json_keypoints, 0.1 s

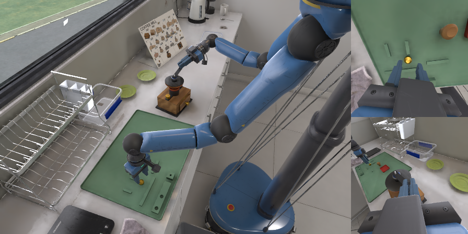R 630 -63 1073, 41 82 -41, 89 -45 0, 7. L 456 531 909, -1 -1 -100, -12 -99 1, 38. Base. Camera 91 845 1737, 37 -59 -71, -84 -54 1
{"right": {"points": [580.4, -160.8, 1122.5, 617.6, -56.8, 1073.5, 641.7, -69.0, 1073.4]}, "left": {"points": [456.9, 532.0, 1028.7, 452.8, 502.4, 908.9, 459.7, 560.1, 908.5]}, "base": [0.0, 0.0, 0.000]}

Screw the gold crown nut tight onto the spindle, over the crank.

{"right": {"points": [580.3, -160.9, 1122.5, 620.6, -58.5, 1073.7, 638.4, -67.5, 1073.6]}, "left": {"points": [454.5, 535.1, 1014.3, 451.1, 506.1, 894.4, 458.0, 563.8, 894.3]}}
